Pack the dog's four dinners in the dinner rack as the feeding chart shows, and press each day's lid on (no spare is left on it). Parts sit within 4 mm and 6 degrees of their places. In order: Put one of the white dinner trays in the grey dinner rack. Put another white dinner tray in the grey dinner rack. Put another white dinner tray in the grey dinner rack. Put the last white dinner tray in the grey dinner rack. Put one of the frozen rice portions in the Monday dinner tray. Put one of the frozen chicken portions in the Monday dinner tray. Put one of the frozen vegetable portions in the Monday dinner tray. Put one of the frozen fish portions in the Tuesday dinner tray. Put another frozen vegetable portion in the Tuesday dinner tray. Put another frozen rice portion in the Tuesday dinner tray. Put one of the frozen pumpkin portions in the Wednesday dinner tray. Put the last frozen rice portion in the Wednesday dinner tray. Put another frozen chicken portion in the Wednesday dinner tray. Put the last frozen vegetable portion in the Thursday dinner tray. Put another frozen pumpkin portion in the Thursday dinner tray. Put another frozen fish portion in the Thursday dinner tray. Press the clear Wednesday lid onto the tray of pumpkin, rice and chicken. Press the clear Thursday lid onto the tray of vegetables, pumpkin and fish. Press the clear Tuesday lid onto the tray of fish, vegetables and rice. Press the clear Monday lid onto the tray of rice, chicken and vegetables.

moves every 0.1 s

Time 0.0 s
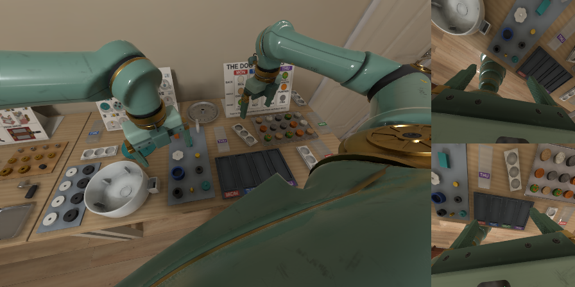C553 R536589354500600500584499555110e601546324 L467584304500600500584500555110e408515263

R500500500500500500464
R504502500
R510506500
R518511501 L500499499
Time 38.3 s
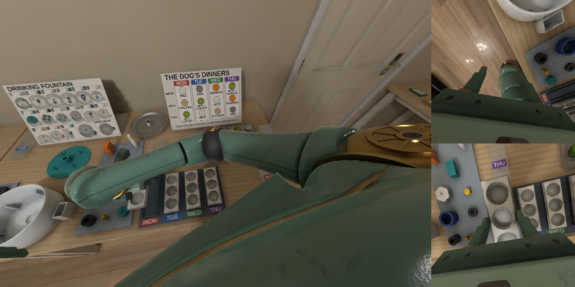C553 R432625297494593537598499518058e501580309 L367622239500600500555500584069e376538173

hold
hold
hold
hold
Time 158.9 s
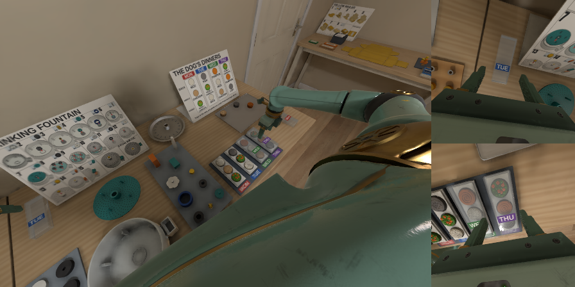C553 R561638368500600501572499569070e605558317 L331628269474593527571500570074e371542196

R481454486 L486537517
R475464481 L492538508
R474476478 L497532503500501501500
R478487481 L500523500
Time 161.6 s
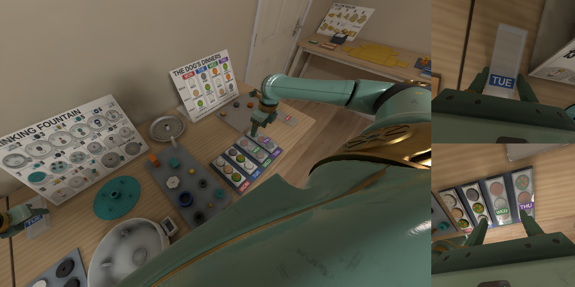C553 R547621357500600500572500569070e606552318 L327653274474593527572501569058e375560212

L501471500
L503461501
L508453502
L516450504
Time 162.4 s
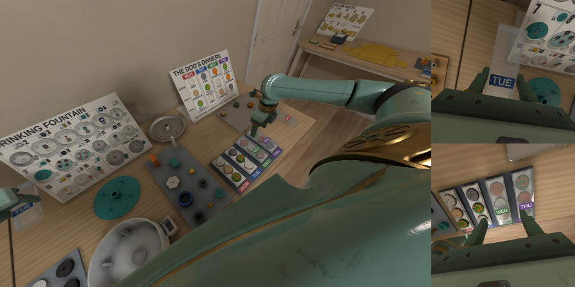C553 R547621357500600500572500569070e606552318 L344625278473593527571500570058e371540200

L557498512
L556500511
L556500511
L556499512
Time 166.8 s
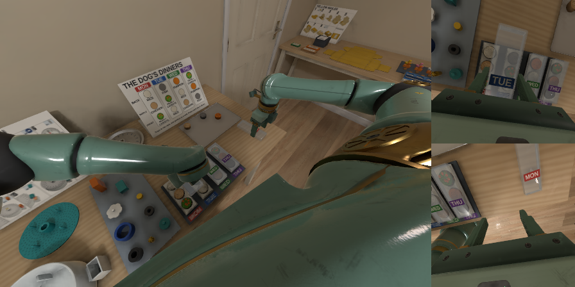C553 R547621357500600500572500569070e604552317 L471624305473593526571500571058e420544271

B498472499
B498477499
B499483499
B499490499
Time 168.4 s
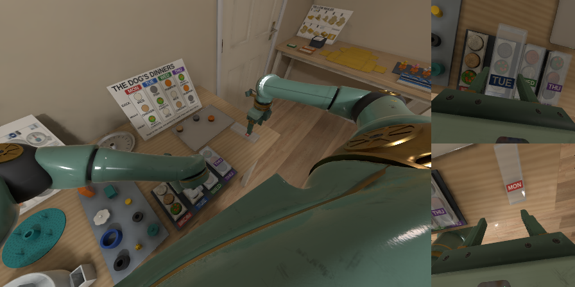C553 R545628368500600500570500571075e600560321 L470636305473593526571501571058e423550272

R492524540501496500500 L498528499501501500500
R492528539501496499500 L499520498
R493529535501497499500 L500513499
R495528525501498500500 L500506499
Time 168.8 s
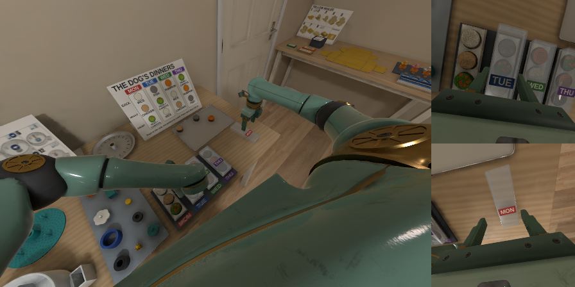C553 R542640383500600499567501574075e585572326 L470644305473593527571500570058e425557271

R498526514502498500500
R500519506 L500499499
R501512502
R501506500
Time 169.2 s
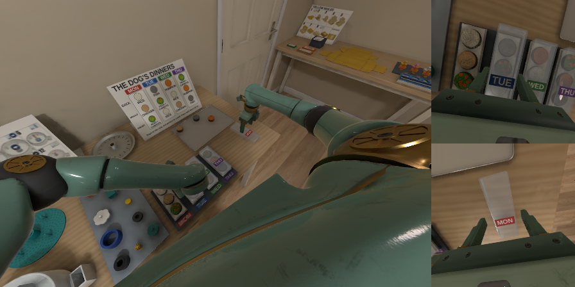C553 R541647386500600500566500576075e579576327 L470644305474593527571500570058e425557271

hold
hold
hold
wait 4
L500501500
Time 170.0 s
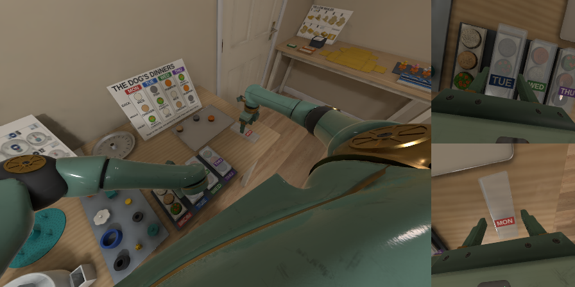C553 R542648386500600501566499575075e579576327 L470644305474593527571500570058e425557271

L499503499
L499505498
L500505499500499500500
L500505500
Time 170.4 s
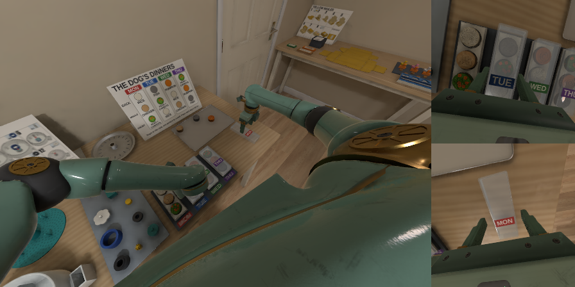C553 R542648386500600501566499575075e579576327 L470646304473593527571500571058e425558271

L501505499
L500505499
L500505500
L500506500
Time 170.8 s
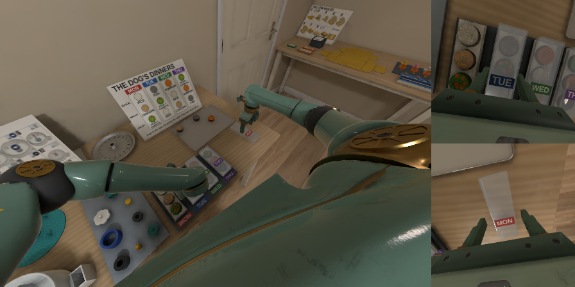C553 R542648386500600501566499575075e579576327 L470649305473593527570500571058e426560271

L501506500e500508497
L500505500
R500499499 L500505500
hold
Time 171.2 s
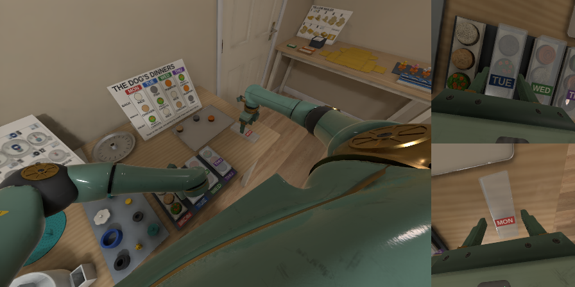C553 R542648386500600501566499575075e579576327 L470650305473593527570500571058e426562270

hold
R500500501 L499503500
L499502500500500500514
L499502500500500500511
L500501500
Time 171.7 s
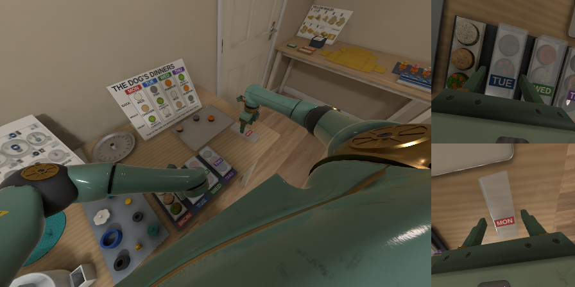C553 R542648386500600501566499575075e579576327 L470650305473593526570500571069e426562270

hold
R500501499
R499508499
R499516500500499500500
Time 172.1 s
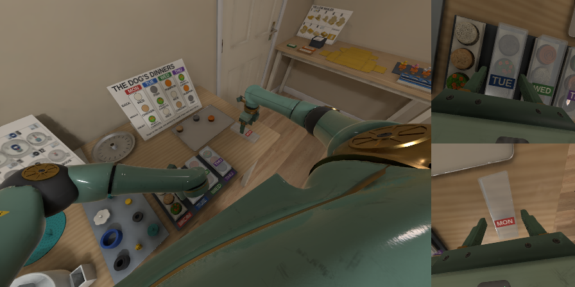C553 R541649386500600501566499575075e579577327 L470650305473593527570500571069e426562270

R499518500
R500516499
R500511499500500500500
R500506499
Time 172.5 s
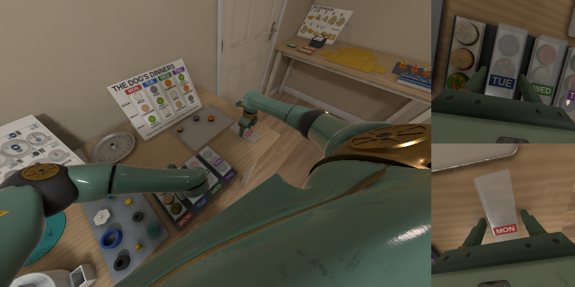C553 R541656386500600500565500576075e575579326 L470650305473593527571500571069e426562270

hold
hold
R500500499500500500474
hold
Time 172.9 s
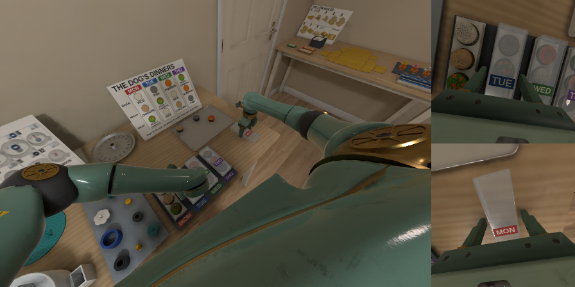C553 R541656386500600500565499576075e575580326 L470650305473593527571500571069e426562270

hold
R500499500
R500498500 L500498499
R500492500 L500492499
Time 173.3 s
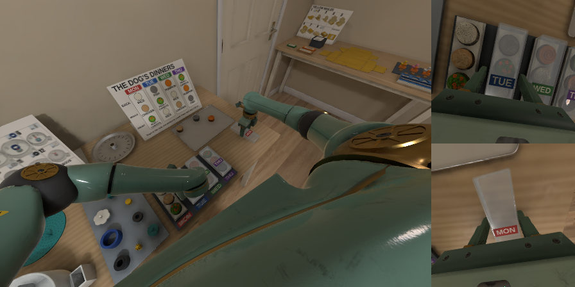C553 R541656386500600500565500576059e575580326 L470650304473593527571500571069e426562270

R499484499 L500483499
R497474497 L499471499499500499500
R494467493 L497463498498499498500
R484469483500501500500 L488459492497499498500
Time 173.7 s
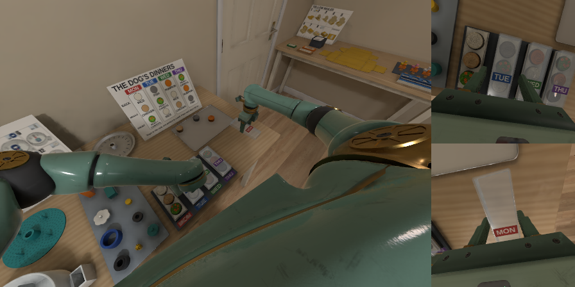C553 R539645384500600501565499576059e580576326 L469637304475594525570500571069e422554271

R474476471 L477459486497499498500
R468484463499501500500 L466468480497498497500e458476483
R465492460 L459479474497498497500e453484475
R463498461 L454490472496498497500
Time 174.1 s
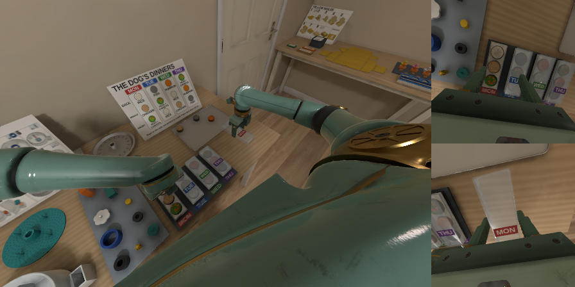C553 R526639368501600501566499575059e583575325 L454625295479595521569499573069e406543264

R462501461499501500500 L453496471496498497500
R462501461 L454499470496498497500
R462500461 L455499470496498497500
R463499460 L454497471497498497500
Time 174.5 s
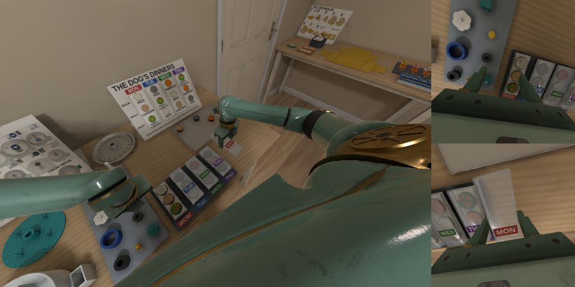C553 R510639352501600501567499574059e578579326 L434624282483597515567500574069e387539247

R463499459500501500500 L452496472497498497500
R463499459 L452498471496498497500
R463499460 L453499470496498497500
R463499460499501501500 L454499471497498497500
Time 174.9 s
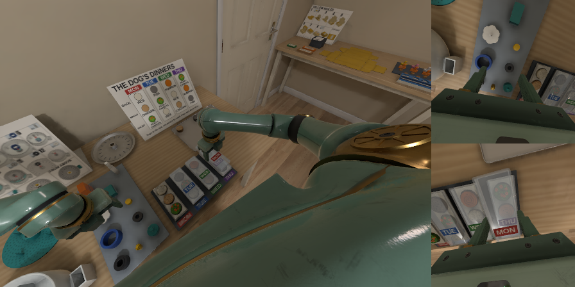C553 R496639337501600501568499574059e567583326 L416623271487599511565500576069e374535224

R463499461e467514496 L453499472497498497500
R464499461500501500500 L453499472497498497500e492501442
R465499460 L453498473497498497500e497507444
R464499461 L454498472497498497500e501509446
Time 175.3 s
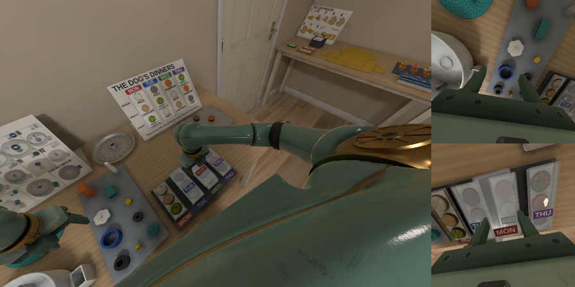C553 R478639318501600501569499573059e552589324 L394623258493600507563499578069e371535198

R463500462 L453497471497498497500e505508451
R463500462499501501500 L453498471497498497500
R464499462 L455499472497498498500
R466502464 L460500474497498498500
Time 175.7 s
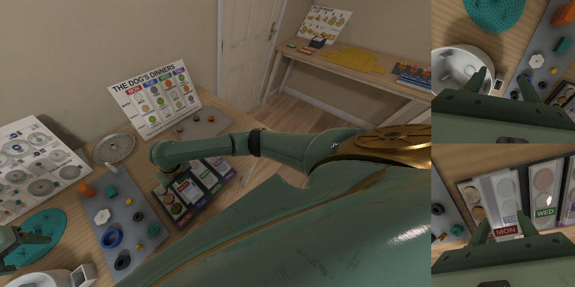C553 R465640303501600500570500572059e535592319 L376623247497600503561499579069e373538179

R469504467500501500500 L467500478497498498500
R475508474 L476500485498499499500
R483510482e482509484 L485499491499500499500
R492509490 L493499496
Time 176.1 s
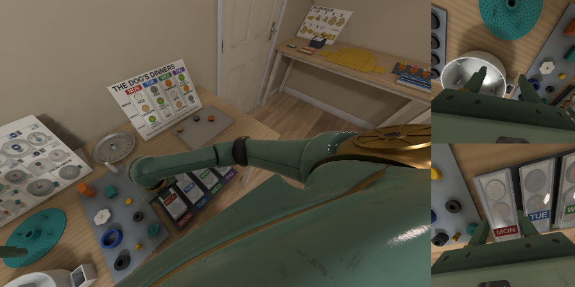C553 R453643291501600500570499571059e523593312 L365622240501600500560499580069e375538174

R498507496
hold
hold
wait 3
L501499500
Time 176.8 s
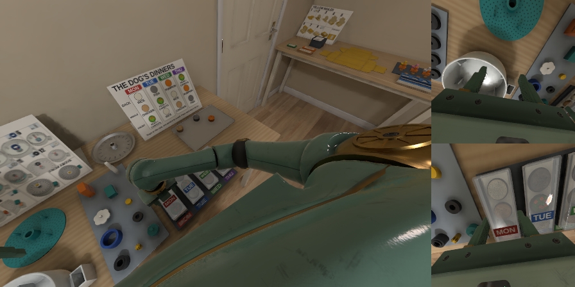C553 R453644291501600500570500571059e522595310 L365622240500600500560500580069e375538173

L502499500
R500500500
hold
hold
R501500500
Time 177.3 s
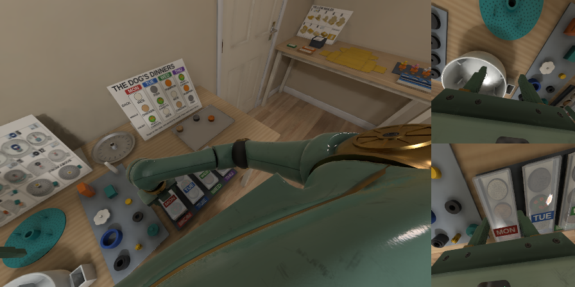C553 R453644291501600500570500571059e522595310 L365622240500600500560500580069e375538173

R501502500
R501504500501500500500
R500506500
R500506500
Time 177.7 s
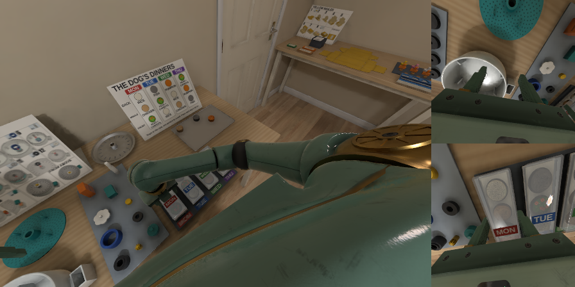C553 R453646291501600501570499571059e522595310 L365622240500600500560500580069e375538173

R500505500
R501505499500500501500
R501505499
R500505500
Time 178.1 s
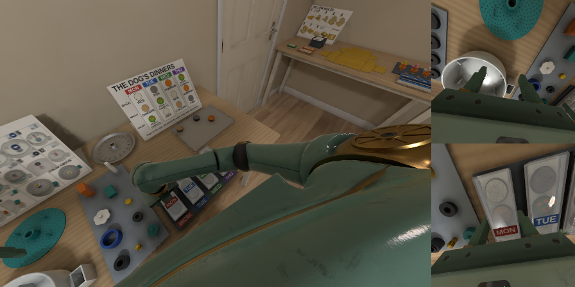C553 R453649291500600501570499571059e523596309 L365622240500600500560500580069e375538173

R500505500
R500506500 L500500500
R500506500
R500505500
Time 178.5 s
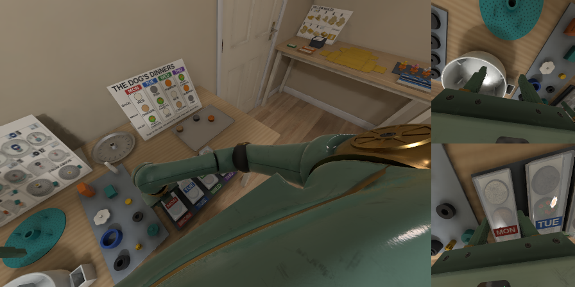C553 R453651291500600501570499571059e523597308 L365622240500600500560500580069e375538173

R501504500
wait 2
R501501500
R501499500500500500514
R501499500500500500511
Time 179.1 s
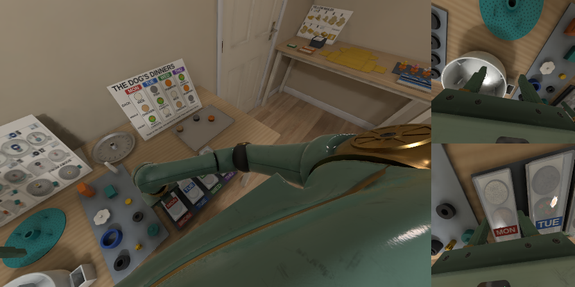C553 R453651291500600500570500571059e523597308 L365622240500600500560500580069e375538173

hold
hold
R500498500
R500491500
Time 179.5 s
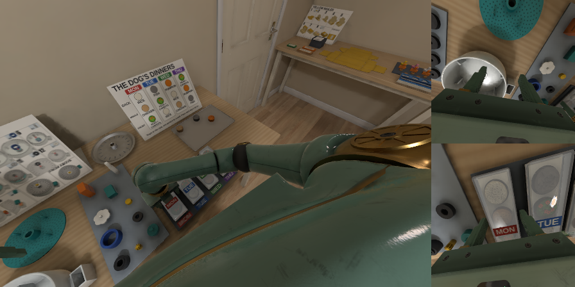C553 R453650291500600500570500571070e523597308 L365622240500600500560500580069e375538173

R501482500
R502470499
R503460499
R509454501
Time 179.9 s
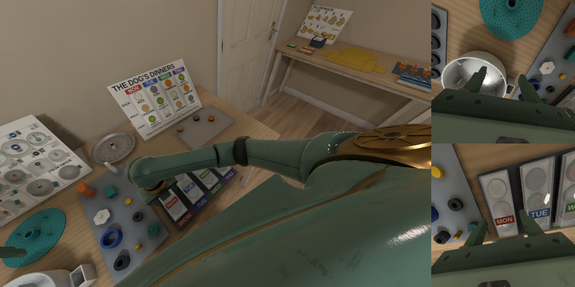C553 R454638291500600501570500571070e522593313 L365622240500600500560500580069e375538173

R517453502
R526462505
R531473507500500499500e519482523
R527485507e519490515
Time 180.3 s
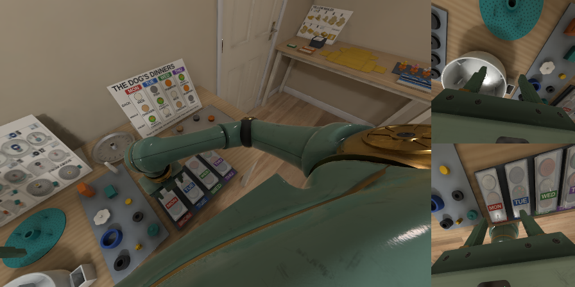C553 R463622293499600501570500571070e527583324 L365622240500600500560500580069e375538173

R520494506
R510499503
R503499501
hold
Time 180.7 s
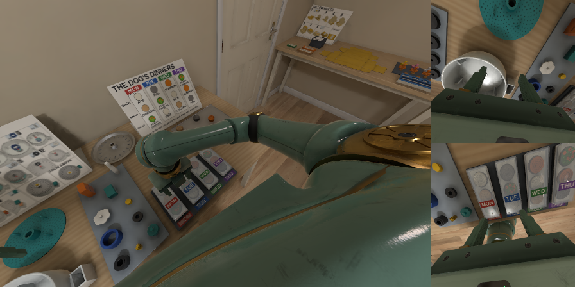C553 R468621294500600501570500571070e531582327 L365622240500600500560500580069e375538173

hold
hold
R501500500
hold
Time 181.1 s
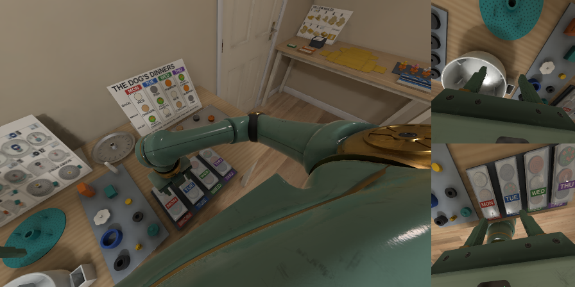C553 R468621294500600501570499571070e531582327 L365622240500600500560500580069e375538173

hold
hold
hold
hold
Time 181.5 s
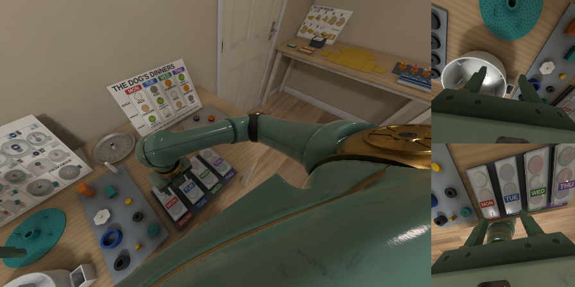C553 R469621294500600501570499571070e531582327 L365622240500600500560500580069e375538173

done
